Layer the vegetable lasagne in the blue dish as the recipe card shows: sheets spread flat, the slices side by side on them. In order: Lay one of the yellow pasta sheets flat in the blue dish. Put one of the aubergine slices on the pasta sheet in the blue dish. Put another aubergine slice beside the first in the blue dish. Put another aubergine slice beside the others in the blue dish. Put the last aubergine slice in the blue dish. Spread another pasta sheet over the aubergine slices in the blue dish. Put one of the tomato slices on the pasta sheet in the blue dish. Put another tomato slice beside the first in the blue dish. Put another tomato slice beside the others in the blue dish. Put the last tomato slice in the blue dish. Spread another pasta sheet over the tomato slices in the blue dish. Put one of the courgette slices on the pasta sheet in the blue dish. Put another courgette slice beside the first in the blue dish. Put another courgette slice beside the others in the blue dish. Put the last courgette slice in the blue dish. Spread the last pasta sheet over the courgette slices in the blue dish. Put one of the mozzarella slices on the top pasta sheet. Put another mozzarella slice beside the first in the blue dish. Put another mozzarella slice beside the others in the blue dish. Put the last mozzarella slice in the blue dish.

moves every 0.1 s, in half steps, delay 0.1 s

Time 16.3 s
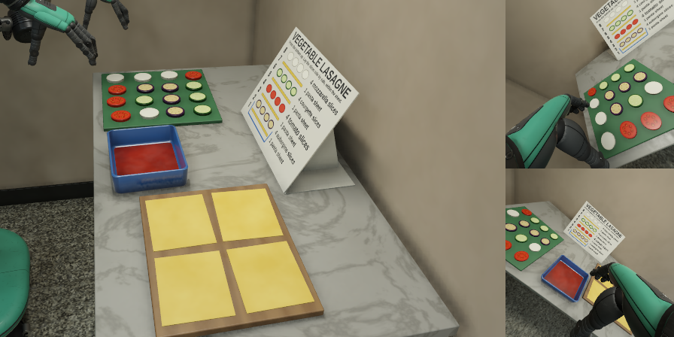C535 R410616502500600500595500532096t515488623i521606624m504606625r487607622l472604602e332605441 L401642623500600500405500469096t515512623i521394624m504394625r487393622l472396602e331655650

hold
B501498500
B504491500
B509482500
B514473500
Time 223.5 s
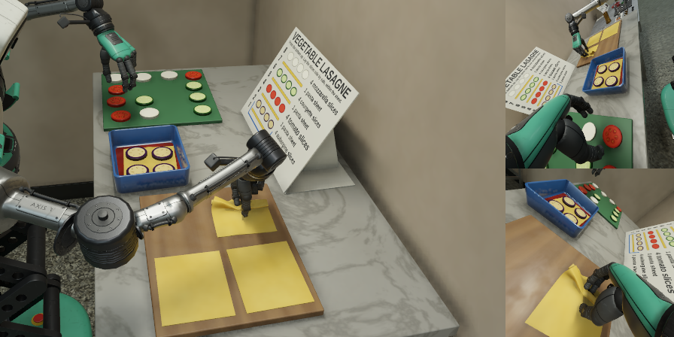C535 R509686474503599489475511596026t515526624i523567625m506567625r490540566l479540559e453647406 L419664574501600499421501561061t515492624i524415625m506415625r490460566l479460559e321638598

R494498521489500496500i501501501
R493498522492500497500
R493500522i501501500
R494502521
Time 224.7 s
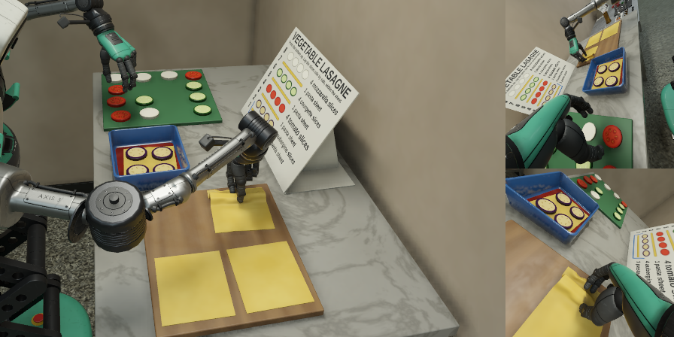C535 R506686486505599483475517595026t515526624i524567625m506567625r490540566l479540559e455646413 L419664574501600499421501561061t515492624i524415625m506415625r490460566l479460559e321638598

R498502510i500503501
R497502505i500503501
hold
Ri501504501m500502501
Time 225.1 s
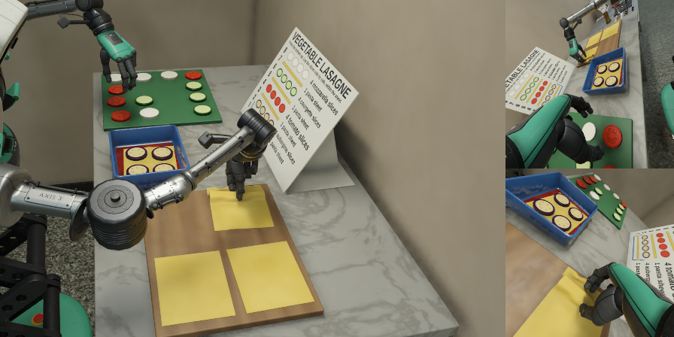C535 R505686488505599484475517595027t515526624i523567625m507568625r490540566l479540559e455646415 L419664574501600499421501561061t515492624i524415625m506415625r490460566l479460559e321638598

Rm499502501
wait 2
R502504499501500502500
R503506497508500503500m500501501
R502508496515500505500
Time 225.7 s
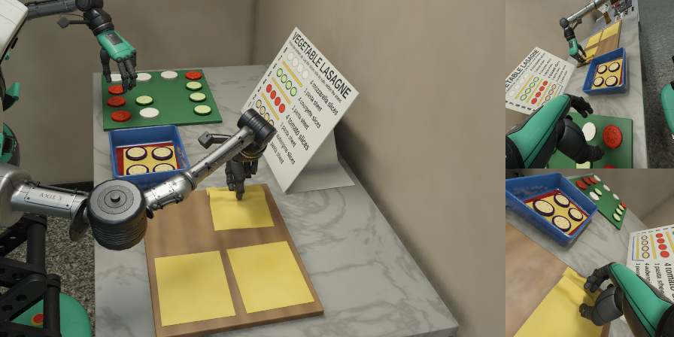C535 R505686488504599485475516596027t515526624i524568626m506569625r490540566l479540559e455646415 L419664574501600499421501561061t515492624i524415625m506415625r490460566l479460559e321638598

R500508494520500504500i500504500
R500508494520500504500
R502506496515500505500
R502506496511500504500
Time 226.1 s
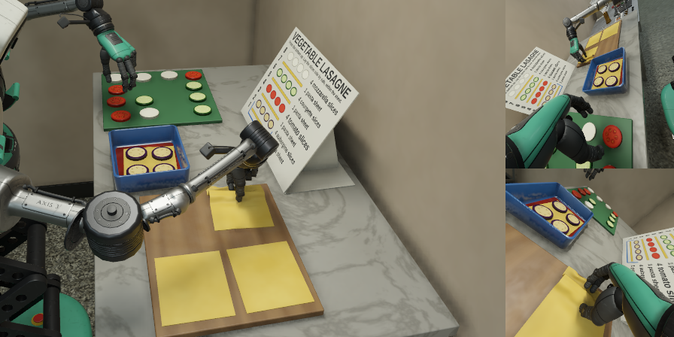C535 R505687488501600498475503597028t515526624i524569625m506568625r490540566l479540559e454650411 L419664574501600499421501561061t515492624i524415625m506415625r490460566l479460559e321638598

R502506499
hold
Ri500498500
hold
Ri500498500m501502500
hold
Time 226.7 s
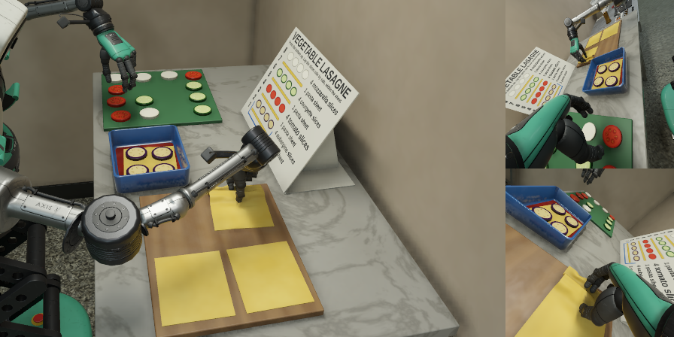C535 R505687488500600501475499597028t515525624i524569625m506568626r490540566l479540559e454651410 L419664574501600499421501561061t515492624i524415625m506415625r490460566l479460559e321638598

Ri500499500
Rm500501500
Rt500499500i498504500m497505500
Ri497509500m497508500
Rm498508500
Ri499509500m499508500
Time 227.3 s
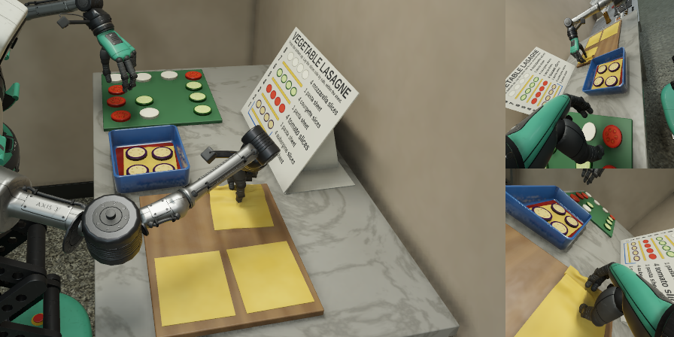C535 R505687488500600501475499597034t515525624i521574625m504574625r490540566l479540559e454651410 L419664574501600499421501561061t515492624i524415625m506415625r490460566l479460559e321638598

Rm500506500
hold
hold
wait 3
R500506497503500500500
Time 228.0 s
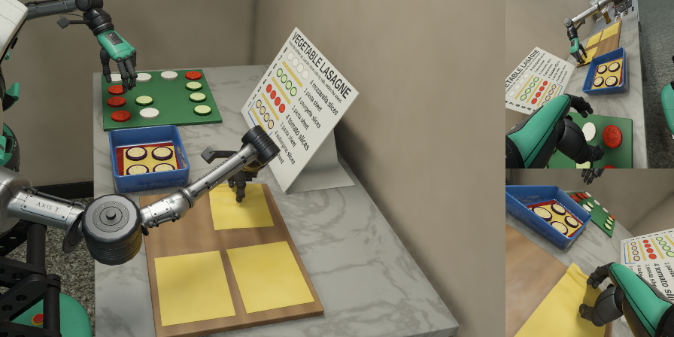C535 R505687488500600501475499597040t515525624i521581625m504580625r490540566l479540559e454651410 L419664574501600499421501561061t515492624i524415625m506415625r490460566l479460559e321638598

R502502496508500503500
R502502496514500504500
R500502500514500504500
R498502504510500502500
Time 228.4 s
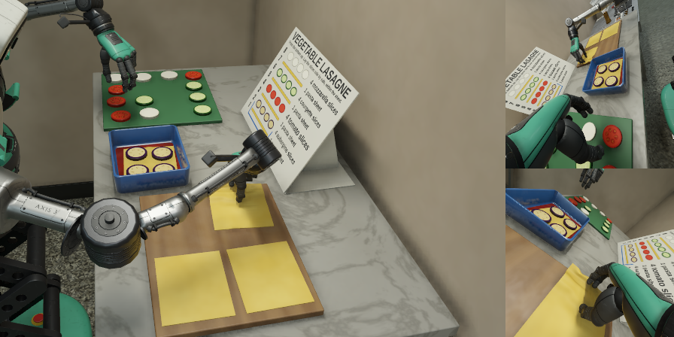C535 R505687487499600507475493597041t515525624i521581625m504581625r490540566l479540559e453652409 L419664574501600499421501561061t515492624i524415625m506415625r490460566l479460559e321638598

R496504511
R496504514
R496504514t500502500
R496504514
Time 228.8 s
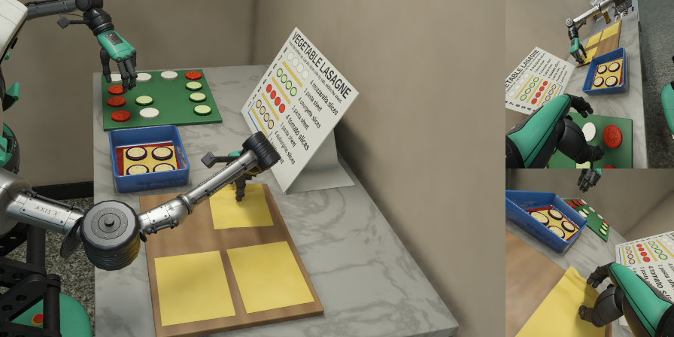C535 R505686490498600509475490596044t515522625i521581625m504581625r490540566l479540559e453653409 L419664574501600499421501561061t515492624i524415625m506415625r490460566l479460559e321638598

R496504511
R498502507
hold
hold
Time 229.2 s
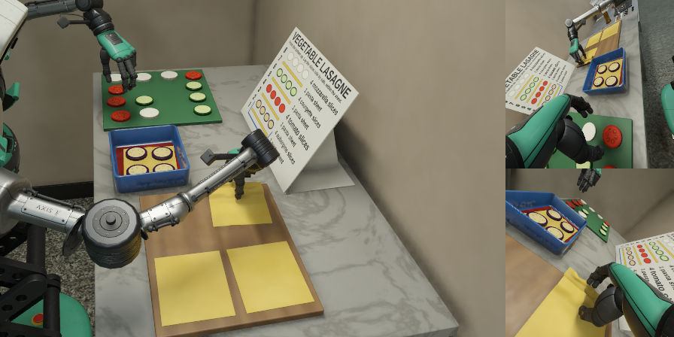C535 R504686491498600509475490596044t514522625i521581625m504581625r490540566l479540559e453653410 L419664574501600499421501561061t515492624i524415625m506415625r490460566l479460559e321638598

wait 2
R498502501t500503500i503496500m502495500
R498500504498500501500i503490500m502490500
R500496506497500500500i502489500m502488500
R500494506496500498500t501507499i500498500m501498500
R501490507493502498500t502519495i499495499m500495498r500500498l500500498
